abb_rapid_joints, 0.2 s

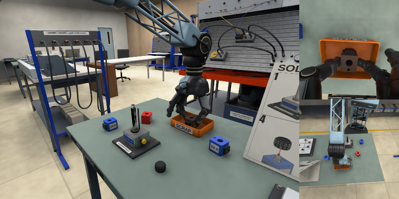R joints 12 64 29 58 -29 64 -95, 941 14 845, 0 0 -100, -34 94 0, 33, tips 0 -29 175, 30 95 176, 0 27 177, -30 94 176. Torso joints 471. Camera 574 -483 1135, 34 88 -33, 93 -37 -4
MoveAbsJ [12.3,64.5,29.2,58.2,-29.3,63.8,-94.6], vmax, fine, tool0;
g_MoveTo 32.7;
Set_thumb [0.0,-29.3,175.1];
Set_index [30.3,94.8,176.2];
Set_middle [0.0,26.7,177.2];
Set_ring [-30.3,94.2,176.2];
Set_torso [470.7];

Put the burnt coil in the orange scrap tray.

MoveAbsJ [12.4,64.6,29.1,58.2,-29.3,63.6,-94.6], vmax, fine, tool0;
g_MoveTo 17.8;
Set_thumb [0.0,-1.5,164.2];
Set_index [30.3,94.7,176.3];
Set_middle [0.0,-13.8,157.8];
Set_ring [-30.3,94.0,176.3];
